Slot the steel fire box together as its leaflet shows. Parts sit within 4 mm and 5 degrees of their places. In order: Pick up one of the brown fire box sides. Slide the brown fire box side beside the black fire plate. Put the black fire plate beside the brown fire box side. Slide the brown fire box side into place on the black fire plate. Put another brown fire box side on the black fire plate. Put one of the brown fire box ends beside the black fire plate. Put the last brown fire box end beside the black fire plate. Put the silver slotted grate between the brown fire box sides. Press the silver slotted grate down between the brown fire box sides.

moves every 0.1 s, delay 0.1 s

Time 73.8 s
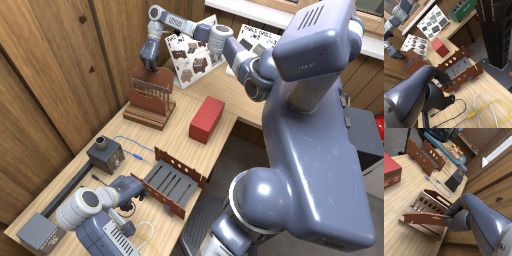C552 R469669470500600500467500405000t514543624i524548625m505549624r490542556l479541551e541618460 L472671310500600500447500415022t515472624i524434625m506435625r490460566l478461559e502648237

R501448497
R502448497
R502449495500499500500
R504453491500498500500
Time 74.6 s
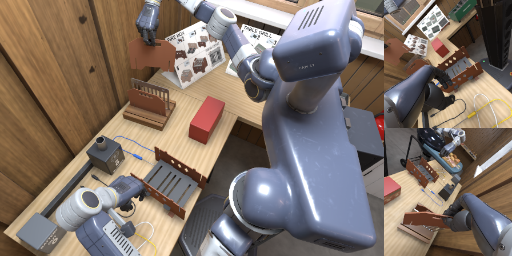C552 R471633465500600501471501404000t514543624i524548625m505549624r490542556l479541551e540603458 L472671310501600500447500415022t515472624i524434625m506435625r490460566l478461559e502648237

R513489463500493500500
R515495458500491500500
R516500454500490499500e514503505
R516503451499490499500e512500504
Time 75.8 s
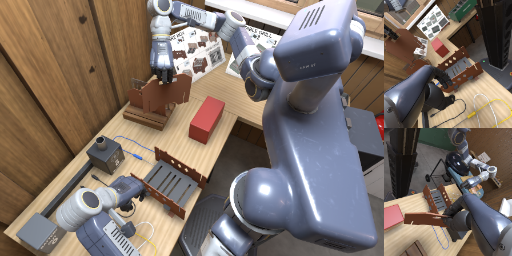C552 R492635404502600502514502401000t514543624i523548625m505549624r490542556l479541551e547609462 L472671310500600500447500415022t515472624i524434625m506435625r490460566l478461559e502648237

R516511452500490500500e479506493
R516512453499491500500e476510491
R516513454499491499500e473511489
R515513453500490500500e470506486
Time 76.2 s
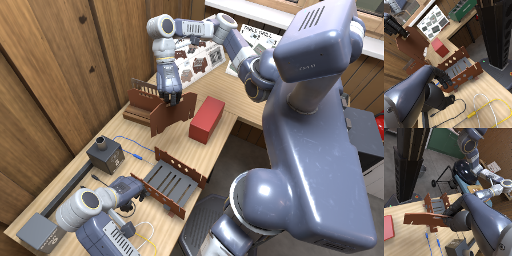C552 R499640386503600503527502404000t514543624i523548625m505549624r490542556l479541551e540611459 L472671310501600500447500415022t515472624i524434625m506435625r490460566l478461559e502648237

R516513453500490500500e469502483
R516513453500491500500e469502481
R516513453500491500500e468502478
R516513454499491499500e467502473
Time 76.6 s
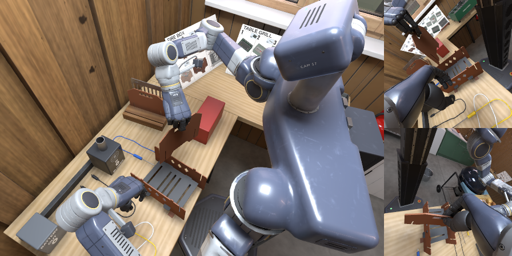C552 R507648363503600505543503410000t514544624i523548625m505549624r490542556l479541551e523613448 L472671310501600500447500415022t515472624i524434625m506435625r490460566l478461559e502648237

R516513454499491499500e467502469
R516513455500491500500e467502464
R515513456500491500500e470503464
R513510463499492500500e476504466
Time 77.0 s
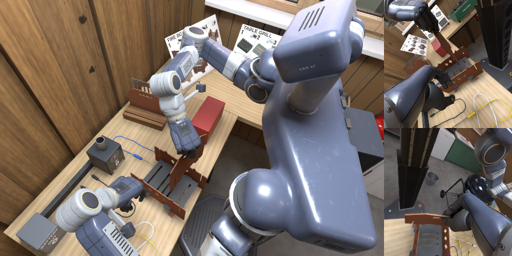C552 R514655343504600506556503417000t514544624i524548625m505549624r490542556l479541551e509614432 L472671310500600500447500415022t515472624i524434625m506435625r490460566l478461559e502648237

R509506475499495500500e485502476
R505502487499497501500
R503500496500499501500
R502498501500500500500
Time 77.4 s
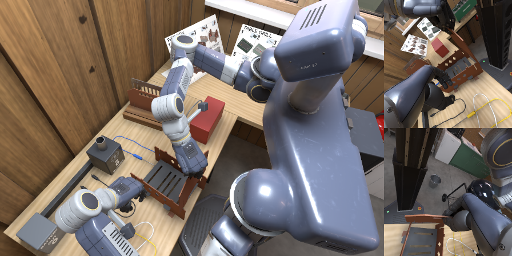C552 R517659333503600505562503421000t514544624i524548625m505549624r490542556l479541551e504614424 L472671309501600500447500415022t515472624i524434625m506435625r490460566l478461559e502648237

hold
hold
hold
hold
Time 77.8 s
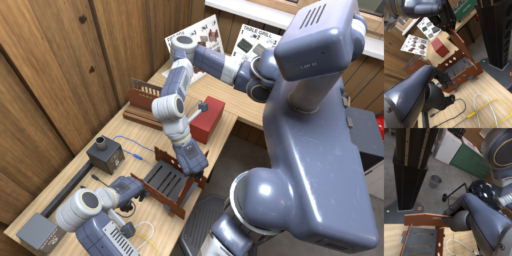C552 R517659333503600506562502421000t514544624i523548625m505549624r490542556l479541551e505614425 L472671310501600500447500415022t515472624i524434625m506435625r490460566l478461559e502648237

hold
R502498502
hold
hold
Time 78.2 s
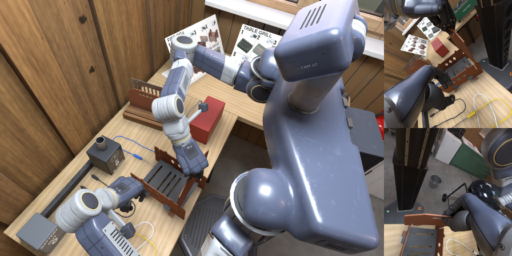C552 R517659333503600506562502421000t514544624i523548625m505549624r490542556l479541551e505614425 L472671310501600500447500415022t515472624i524434625m506435625r490460566l478461559e502648237

hold
R502499499500502500500
R502500498501503499500
R501503498502504499500
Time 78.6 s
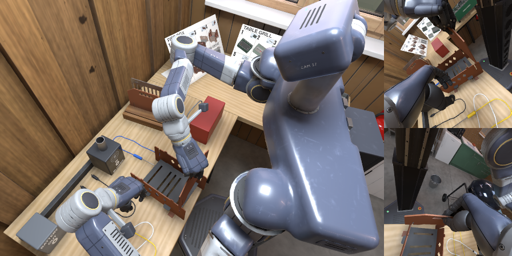C552 R517659333503600506561502420000t514544624i523548625m505549624r490542556l479541551e505614425 L472671310501600500447500415022t515472624i524434625m506435625r490460566l478461559e502648237

R501505498502504499500
R502507499501503499500
R502509500
R502512501
